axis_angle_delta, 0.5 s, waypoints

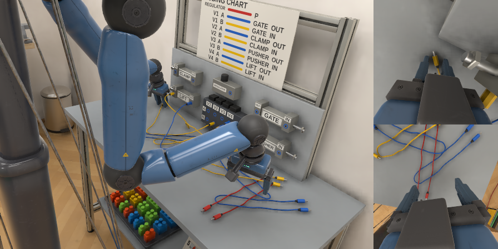R 401 -319 130, 32 12 -94, 35 -94 0, 94. L 646 444 16, 34 9 -94, 25 -97 0, 34. Base. Camera -240 -741 702, 59 65 -48, 77 -64 8

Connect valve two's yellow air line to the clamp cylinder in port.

right position: 0.1 0.0 0.0
left position: 0.0 -0.1 -0.1; gripper: 0.2
base: 0.0 0.0 0.0
